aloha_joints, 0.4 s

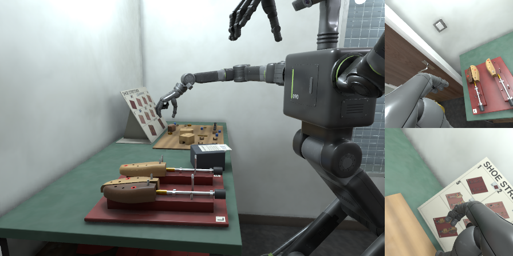R joints 94 78 -99 83 92 -42 -6, 527 -516 134, 9 -4 -100, 99 15 8, 56, tips 15 11 124, 24 82 125, 7 82 125, -10 40 66, -21 39 60. L joints 135 55 -80 116 98 -105 67, 357 223 444, 0 0 -100, -100 -10 0, 96, tips 15 12 123, 21 -106 124, 4 -106 125, -13 -107 122, -28 -104 102. Torso joints 295. Base. Camera 608 820 361, -16 -96 -22, -99 16 0
[2.357, 0.967, -1.396, 2.031, 1.716, -1.828, 1.162, 1.00, 0.015, 0.012, 0.123, 0.021, -0.106, 0.124, 0.004, -0.106, 0.125, -0.013, -0.107, 0.122, -0.028, -0.104, 0.102, 1.646, 1.367, -1.722, 1.443, 1.605, -0.728, -0.100, 0.58, 0.015, 0.011, 0.124, 0.024, 0.082, 0.125, 0.007, 0.082, 0.125, -0.010, 0.040, 0.066, -0.021, 0.039, 0.060, 0.295, 0.000, 0.000, 0.000]

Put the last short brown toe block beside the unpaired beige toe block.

[2.357, 0.966, -1.397, 2.031, 1.716, -1.828, 1.162, 1.00, 0.015, 0.012, 0.123, 0.021, -0.106, 0.124, 0.004, -0.106, 0.125, -0.013, -0.107, 0.122, -0.028, -0.104, 0.102, 1.562, 1.441, -1.684, 1.262, 1.706, -0.642, -0.164, 0.58, 0.015, 0.011, 0.124, 0.024, 0.083, 0.125, 0.007, 0.082, 0.125, -0.010, 0.040, 0.065, -0.021, 0.039, 0.059, 0.295, 0.000, 0.000, 0.000]
